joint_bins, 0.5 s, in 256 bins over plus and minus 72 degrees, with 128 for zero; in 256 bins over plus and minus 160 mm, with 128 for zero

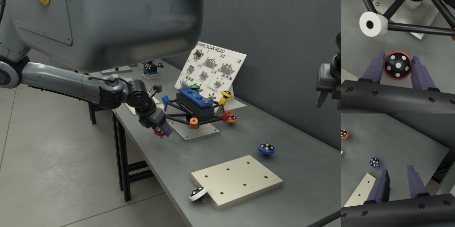R joints 78 56 -94 116 -46 -28 -70, 530 -185 266, 51 26 -82, 45 -89 0, 36. L joints -29 37 -23 120 13 -54 -141, 339 275 67, 54 7 -84, 14 -99 0, 52. Torso joints 559. Base. Camera -193 -383 531, 59 68 -43, 75 -66 0

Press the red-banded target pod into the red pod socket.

128 128 128 128 128 128 128 98 126 128 129 132 129 126 127 116 128 128 128 128
